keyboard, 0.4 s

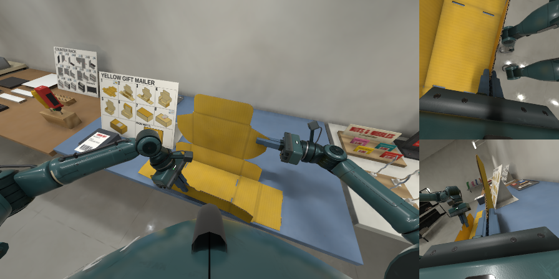R 172 361 360, -93 1 37, 36 18 91, 2. L -84 482 250, 38 91 -15, -35 -1 -94, 3. Base. Head 0 45. Camera 540, 0 71 71, 100 0 0

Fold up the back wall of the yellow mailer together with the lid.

R> a8 r4 s23 i8 q1 l2 x2 L> x3
